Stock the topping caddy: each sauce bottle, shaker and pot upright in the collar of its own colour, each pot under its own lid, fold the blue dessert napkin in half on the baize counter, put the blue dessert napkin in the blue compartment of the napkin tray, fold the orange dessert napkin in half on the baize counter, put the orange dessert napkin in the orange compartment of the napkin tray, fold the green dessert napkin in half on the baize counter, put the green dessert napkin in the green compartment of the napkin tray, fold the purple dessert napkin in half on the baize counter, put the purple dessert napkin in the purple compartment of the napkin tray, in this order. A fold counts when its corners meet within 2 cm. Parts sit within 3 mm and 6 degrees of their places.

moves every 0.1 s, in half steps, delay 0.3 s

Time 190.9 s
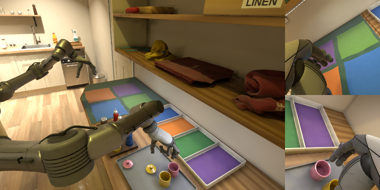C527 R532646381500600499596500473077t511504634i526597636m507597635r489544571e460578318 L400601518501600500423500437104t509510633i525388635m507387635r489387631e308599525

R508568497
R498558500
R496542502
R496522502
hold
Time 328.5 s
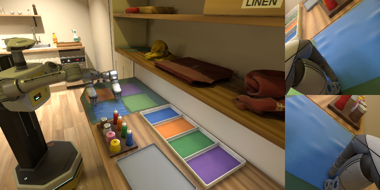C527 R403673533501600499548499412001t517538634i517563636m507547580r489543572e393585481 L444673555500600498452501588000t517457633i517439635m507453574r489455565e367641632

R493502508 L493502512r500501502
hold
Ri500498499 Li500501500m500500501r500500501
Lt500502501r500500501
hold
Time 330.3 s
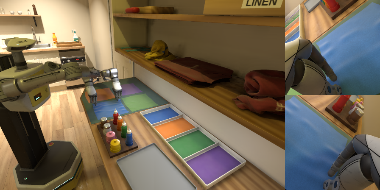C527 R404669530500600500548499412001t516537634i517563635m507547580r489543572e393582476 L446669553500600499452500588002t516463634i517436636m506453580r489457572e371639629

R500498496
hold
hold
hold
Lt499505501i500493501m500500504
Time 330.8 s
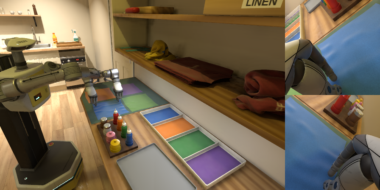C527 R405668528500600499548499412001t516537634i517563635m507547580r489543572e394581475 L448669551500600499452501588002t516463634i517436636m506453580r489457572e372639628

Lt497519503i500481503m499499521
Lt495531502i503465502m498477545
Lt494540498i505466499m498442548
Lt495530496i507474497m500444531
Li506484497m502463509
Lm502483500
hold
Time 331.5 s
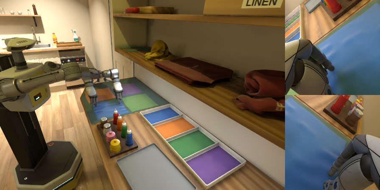C527 R405669528500600499548499412001t516537634i517563635m507547580r489543572e394581475 L448669551500600499452501588076t510499636i520399638m504416633r489457572e372639628

hold
Rt499495501i500508502m500500504
Rt497481503i499524503m499501520
Rt494465502i504536502m498523544
Rt494460498i507533499m497557548
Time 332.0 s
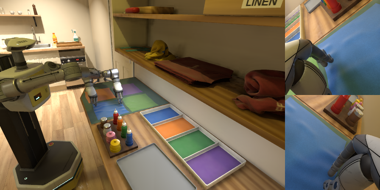C527 R405669528500600499548499412002t516537634i517563635m507547580r489543572e394581475 L448669551500600499452501588104t509510633i525389635m506388635r489457572e372639628

Rt496471496i507526497m500556532
Ri505515497m502535510
Rm503518500
hold
hold
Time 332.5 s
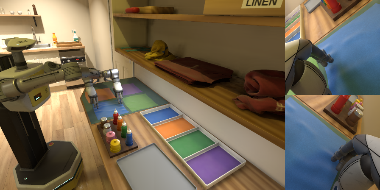C527 R405669528500600499548499412095t509493634i524608636m505601636r489543572e394581475 L448669551500600499452501588104t509510633i525389635m506388635r489457572e372639628

R500498494t500503501i500498501m500497500 L502498494t501497500i501500500m500502500
R501500488t501507501i500495501m500492500 L505498490t501493501i500504500m500506500
R505500482t502510500i500492500m500489500 L507498484t501491500i500507500m500509500
R509500477t502510500i500490500m500489500 L509500479t502490500i500508499m500511500
R510500473t501509499i500490499m500489500 L512500475t502490500m500511500
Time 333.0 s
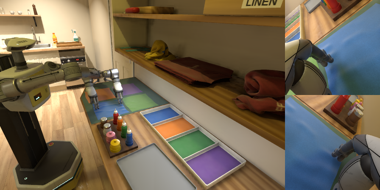C527 R405668527500600499548499412103t509492634i525611635m507610635r489543572e394581474 L448669551500600499452501588102t509508633i526390636m506389635r489457572e373639627

R510502473500502502500t501509500i500490500m500489500 L514500473t502489500i500505499m500511500
R510502473t502510500i500490500m500489500 L512498473t502489500i500507500m500511500
R510502473500500500500t502510500i500490500m500490500 L512500471t502489500i500510500m501511500
R510500473t502511500i500489500m500490500 L510500473t502489500i500511500m501511500
R510500473t502510500i500489500m500489500 L510500473t502490500i500511500m500511500
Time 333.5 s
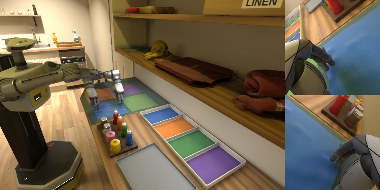C527 R408669521499600499547500412070t512507634i525595635m507592635r489543572e395581468 L452669545499600499452501588072t512492634i525401635m506406635r489457572e377640622

R508498475t502509500i500489500m500490500 L508500475t501491500i500511500m500511500
R507500480t501509500i500494500m500495500 L509500477t501492500i500511500m500505500
R505500486t500502500i500495500m500497500 L505500484t500499500i500505500m500504500
R503500490t500502500i500496500 L503500488t500499500i500505500
Rt500499500i500499500 Lt500501500i500501500m500501500
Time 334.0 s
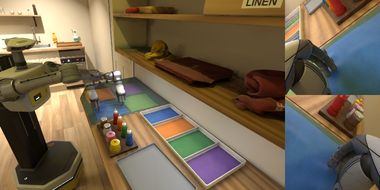C527 R411670515500600499548500412038t514523634i525578635m507576635r489543572e396580463 L455670539499600499452500588039t514476634i525419635m507423635r489457572e381640616

Rt500508499i500497499m500496499r500500498 Lt500493499i500504499m500503499r500500498
R498498498t500501500i500499500m500499500r500500499 Lt500499500i500502500m500501500r500500499
Rt500503500i500498500m500498500 Lt500498500m500501500
Rt500504499i500497500m500498499 Lt500496500i500502500m500502500
R498500496t500503499i500499499m500499499 Lt500497500i500501500m500501500
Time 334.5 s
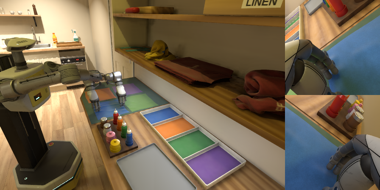C527 R412670514500600499548500412028t515528634i525574635m507572635r489543571e396580462 L456670537500600499452501588029t515472633i525426635m507427635r489457571e382640615

R498502496t499498500i500503500m500503500 L498500498t499502500i500498500m500498500
R496506498t499493501i500506501m500506501r500500501 L500504498500502500500t499506500i500496500m500495500r500500501
R494508498m500506501 L500506496
R496510498 L498506496t499504500
R496508496 L498504496
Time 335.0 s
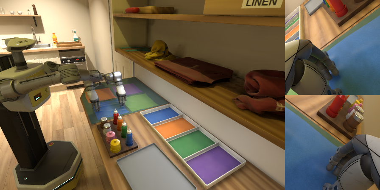C527 R412670513500600499548499412027t515529633i525574635m507573634r489543570e396581462 L456671537500600499452501588028t515471634i525426635m507427635r489457570e382640615

R496506498 L498504498
R498502498500500498500
R498500498 L498500498
R498500498
hold
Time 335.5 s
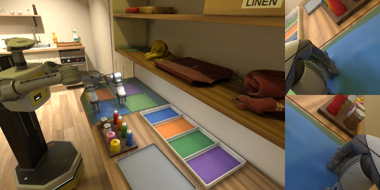C527 R411673513500600499548499412036t514525634i525577636m507577635r489543571e397582462 L456672536500600499453501588036t514476634i525423635m507423635r489457571e381641615

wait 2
R498500498t500499500i501500499 L498500498
L498502498
R498502498 L498502498
L498502500
Rt500499501i500500501 L498502500i500499500
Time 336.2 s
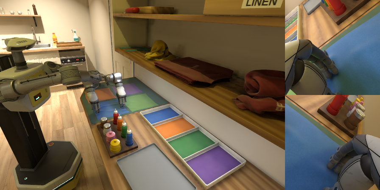C527 R411673513500600499548499412036t514524634i526577635m507577635r489543571e397582462 L456673536500600499453501588037t514476634i525423635m507423635r489457571e381641614

L498504498m500499501
Lt500500501
hold
Lt500495500i500501500m500502500r500500499
Ri499500500 Lt501490498i500505500m500504499r500500497
Rt500498500 Lt500493499i500503500m500503499
R498502498500500502500 L500502498t500495499r500500497
R498502498502500502500 L498502500502500502500i500501500r500500497
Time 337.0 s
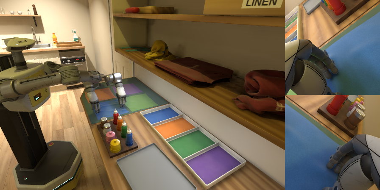C527 R411673513500600499547499412036t514525634i526577636m507578635r489543571e397582462 L456673536500600499453501588036t514476634i525423635m507424635r489457571e381641614

Ri500500499 L498502500504500502500t499502500r500499498
R498502498502500502500 L498502498504500502500m500500501
Rt500501500 Lr500500501
L498504500t500501501i500500501r500500502
Ri500500501 Lm500499500
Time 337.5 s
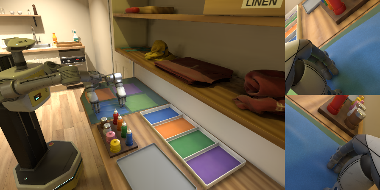C527 R411673513500600500547500412038t514523634i525577635m507578635r489543571e397582461 L457673536499600500453500588028t515471633i525425635m507427634r489456566e382641614

Lr500500502
L498504500i500501500m500501500
Rm500499501
Lr500500501
R498502498 Lt500499500
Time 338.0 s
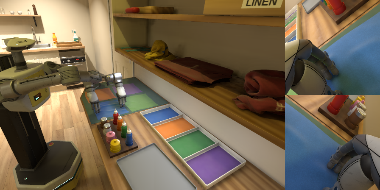C527 R411673513499600501547501412037t514524634i525577635m507578635r489543571e397582461 L457673536499600500453499588030t515472634i525426636m507427635r489456569e382641614

hold
R498504498
R498504498500500500500m499500500 Li500502500
Ri500501500 L498506500500500500500
Rm500501500
hold
R498504498
Ri501502500
R498506498500500500500
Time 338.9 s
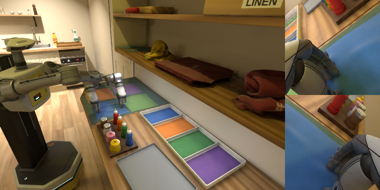C527 R411673513499600500548500412036t514524634i525577635m507577635r489543571e397582462 L457673536499600499453500588028t515471634i526426636m507428635r489456570e382641614

hold
hold
R498504498 L498506500502500500500
hold
Rt500499500 L496506500500500500500
Ri500501501 L496506500498500498500
Lm500501500
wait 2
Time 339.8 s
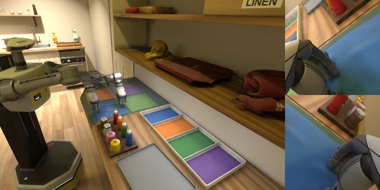C527 R411673513499600500548500412037t514524634i526577635m507577635r489543571e397582462 L457673536500600498453501588028t515471634i526426636m507428635r489456570e381642614

Rt500502500i500498500m500499500 Lt500498500i500501500m500501500
Rt501505500i500494500m500495500 Lt501492498i500504499m500504499r500500499
R498506498 Lt501484496i499508498m500507498r500500497
Rt501505500i500494500m500495500 L498508498t502478494i499510497m499509497
R498506500t501504500i499499499m500495500 Lt501484495i499509498m499507498r500500497
Rt501504500m500495500 Lt500491497i499507498m500505498r500500497
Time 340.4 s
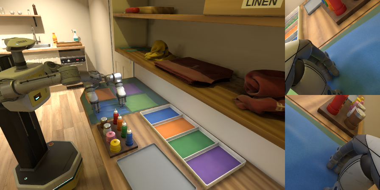C527 R411673513500600499548500412032t515527634i526576636m507575635r489543571e397582462 L456673536500600498453501588022t515468634i525430635m507431634r489456569e381642614

R496504502t500502499i499496499m500499499 Lt499495498i499506499m500504499
R498504500t501510497i499492499m500497498r500500498 L498506502t499494498m500505499r500499497
Rt501517495i499488498m500493497r500500497 Lt499494498i500507499r500499497
Rt501518494i499488497m499492497r500500497 Lt499494498m500505499r500499497
Rt500512496i499491498r500500497 Lt499495499m500504499r500499498
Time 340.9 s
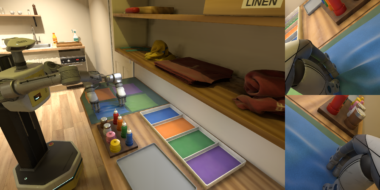C527 R411673513500600500548500412023t516532634i525574635m507569635r489543571e397582462 L457673536500600498453502588000t518452630i525436634m506438633r489456565e381642614

Rt498487504i501504502m500504503r500500503 Lt499498500i499504499m500503500r500499498
Rt497489504i501505502 Lt499501501i499503499m500501500r500499499
Rt499498501i501500500m501500501r500500501 Lt499503502i500502500
Rt499496501i501503501m500502501r500500501 Lt499504502m500499501r500500501
Rt499496501i501504501m500503501 Lt499504501i500501500r500501502
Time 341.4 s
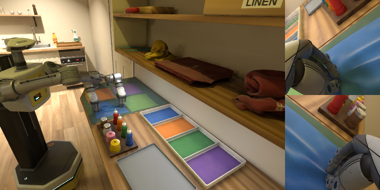C527 R411673513499600500548500412007t517541632i525564634m506565634r489543569e397582462 L457673536501600497453503588000t518454631i525436635m506439634r489454561e381642615

Rt499494502i501505502m500504502 Lt499503501r500501504
Rt499496502m500504502 Lt499503501r500501504
Rt499496502i501505502 Lr500501504
Rt499496501m501504501 Lt499503501r500501503
Li500500501r500501503
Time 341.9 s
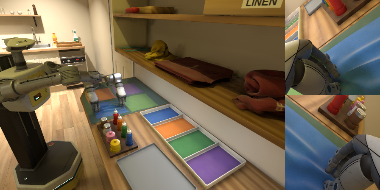C527 R411673513499600500548500412014t516536634i525566635m507566635r489543571e397582462 L457673536501600497453503588004t517458633i525437635m506438634r489455563e381642615

Rt499495500 Lt499504501
Rm500502501 Lm500499501r500500502
Ri501504501
hold
Rm500501501 Lr500500501
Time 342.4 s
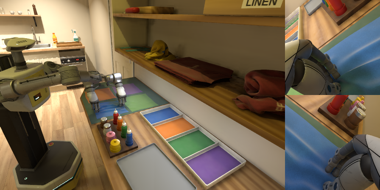C527 R411673513499600500548500412018t516533634i526567635m507569635r489543571e397582462 L457673536501600497453502588006t517459634i525437635m506438635r489456568e381642614

Rt500503500i500498500m500497500 Lt500498499i500502499m500501499
Rt501505500i500495500m500495500 Lt500492497i500505498m500504498r500500499
Rm500495500 Lt501486495i499507497m500507497r500500497
Rt501506500i500494500m500495500 Lt501487496i499508498
Rt501505500i500499500m500495500 Lt500490497r500500497
Rt501505500m500494500 Lt500490496r500500497
Rt501505500m500494500 Lt500489496m499506498
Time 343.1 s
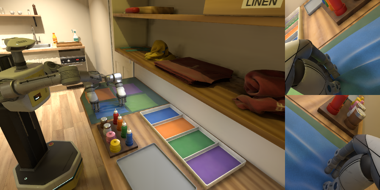C527 R411673513500600500547500412011t516536634i526563636m507563636r489543571e397582462 L457673536500600497453502588000t518455632i525439634m507440634r489456567e381642614

R498504500t501506500m500494500 Lt500489496r500499497
R500502500t501506500m500494500 L496506502t500489496r500499497
R500502498t501507500m499494500 Lt501489496i499507497
Rt501506499i500498500m499498499 L498504500t501489496r500499498
R498502498t502511496i499494498m499494497r500500499 Lt501489496
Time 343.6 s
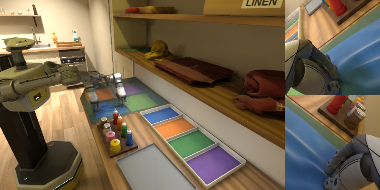C527 R411673513499600500548500412003t517540635i526563636m507556636r489543571e397582462 L457673536500600497453502588000t518455632i526439635m506441634r489455563e381642615

Rt502518493i498491497m499491495r500500497 Lt501489496i498507498r500499499
Rt503522492i498490497m499488495 Lt501489496
Rt502521492r500500497 Lt501489496
R498502498t502521492r500500497 Lt501489496m500506497
R498502498t502521492m499489494r500500497 Lt501488495
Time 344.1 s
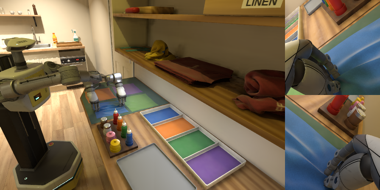C527 R411673513499600500548500412000t517543635i525559635m507555636r489543569e397582461 L457673536500600498453502588000t518455633i525439635m506441634r489454560e381642615

Rt502521492r500500497 L498502500t501488495
R498500500t502520492m499489494r500501497 L498500500t501488496
R498498500t502520492r500501497 L498498500t501488496
R498494500t502520492r500501497 L498494500t501488496
R498492498t502520492 L498490500t501488495i499508497
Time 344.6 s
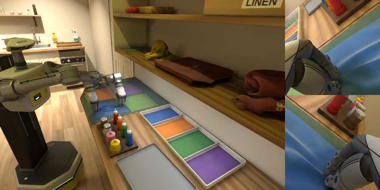C527 R412672513499600500548500412000t517544635i525559635m506555636r489544564e397582461 L457673536500600498453502588000t518455632i525439635m506441634r489454560e381642615

R498488498t502519493r500501498 L498488498t501488495m500507497
R498486498t502519493 L496486496t501488495
R498484498t502519493r500502499 L496484496t501488495
R498484498t502519493 L498484498t501488496
R498484498t502519493 L500484498t501488496
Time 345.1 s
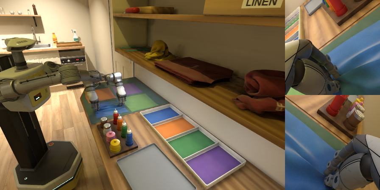C527 R411670513499600500548500412000t518545635i525559635m506555636r489545561e396580461 L457671536500600498453502588000t518455633i526440635m507441635r489454560e381641615

R498484498t502519493 L500484498t501488496
R498484498t502518493 L498482498t501488496
R498488498t502518493 L498486498t501488495
Rt502518493 Lt501488495
Rt502518493 Lt501488495
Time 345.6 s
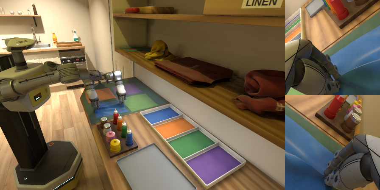C527 R411667513499600500548500412000t518545635i525559635m506555636r489547560e396578460 L457667536500600498453502588000t518455633i526440635m507440635r489454560e382639615

Rt502518493 Lt501488495
Rt502518493 Lt501488495
Rt502518493 Lt501488495
Rt502518493 Lt501488496
R498496498t502518493 L498494498t501487496
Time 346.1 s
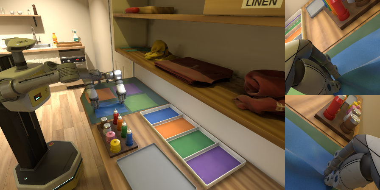C527 R411666513499600500548500412000t518545635i525559635m506555636r489547560e396578460 L457667536500600498453502588000t518455633i526440635m507441635r489454560e382639615

R498490498t502518493 L496490498t501487496
R496482496t502518493 L496482498t501488495
R496476494500500498500t502518493 L496476496t501487495i498508497m499508496
R496472494t502518493 L498470494502500500500t501487495
R496470494t502518493 L498468494t501487495
R498468494t502518493 L496466494t501487495
R497468492498500500500t502518493 L494466494t501487495
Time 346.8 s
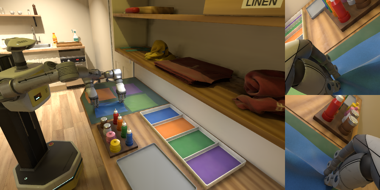C527 R411662512500600500548500412000t518545635i525559635m506555636r489547560e395575459 L456663536500600498453502588000t518455633i525439635m507440635r489454560e383636615

R497468490t502518493 L496466494t501487495
R497468490t502518493 L495468492t501487495
R497468488t502518493e491474491 L495468490t501487495
R495468488t502518493e486462497 L495466490t501487495
R495468490t502518493e484460499 L495464490t501487495
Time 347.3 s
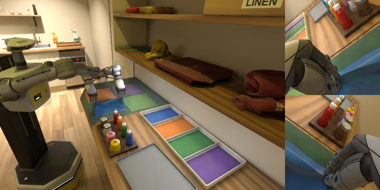C527 R411654511500600499548499412000t518545635i525559635m506555636r489547560e393569456 L456655535500600499453501588000t518455633i525439635m507440635r489454560e385632614

R495468490t502518493 L495464492t501487495
R497468488t502518493 L497466492t501487495
R497470486t502518493 L497466490t501487495
R497472488t502518493 L497470490t501487495
R497474490t502518493 L497472490t501487495
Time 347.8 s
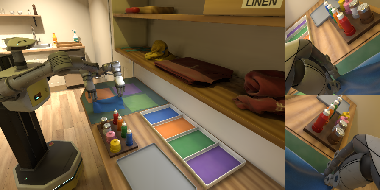C527 R410646509500600499548499412000t518545635i525559635m506555636r489547560e390561454 L455646533500600499453501588000t518455633i525439635m507440635r489454560e387627613

R497478492t502518493 L497478492t501487495
R498484494t502518493 L498484496t501487495
R498490496t502518493 L498490498t501487495
R498494498500500498500t502518493 Lt501487495
Rt502518493 Lt501487495
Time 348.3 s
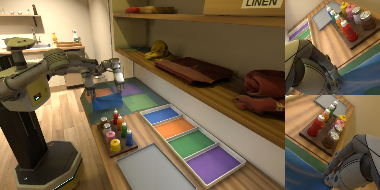C527 R410640506500600499548499412000t518545635i525559635m506555636r489547560e388557452 L455640531500600499453501588000t518455633i525439635m507440635r489454560e389624611

Rt502518493 Lt501487495
R498500498t502518493 Lt501487495
Rt502518493 Lt501487495
Rt502518493 Lt501487495
Rt502518493 Lt501487495
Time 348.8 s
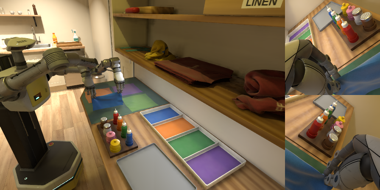C527 R410639506501600499548499412000t518545635i525559635m506555636r489547560e388557452 L455639531500600499453501588000t518455633i525439635m507440635r489454560e389624611

R498500496t502518493 Lt501487495
Rt502518493 Lt501487495
Rt502518493 Lt501487495
Rt502518493 Lt501487495
Rt502518493 Lt501487495
